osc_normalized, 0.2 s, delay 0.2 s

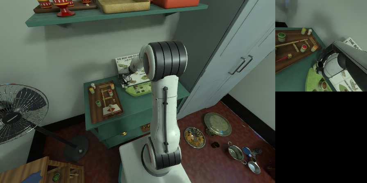R 666 6 139, 0 1 -100, 89 46 0, 25, tips 21 42 177, 34 87 178, 8 90 178, -14 60 80, -31 59 73. Base. Camera 14 129 788, 61 -23 -76, -35 -94 0

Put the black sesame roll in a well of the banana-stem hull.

[-0.004, -0.249, 0.001, -0.005, -0.010, -0.085, 0.85, 0.000, 0.000, 0.000, 0.000, 0.000, 0.000, 0.000, 0.000, 0.000, 0.000, 0.000, 0.000, 0.000, 0.000, 0.000, 0.000, 0.000, 0.000]
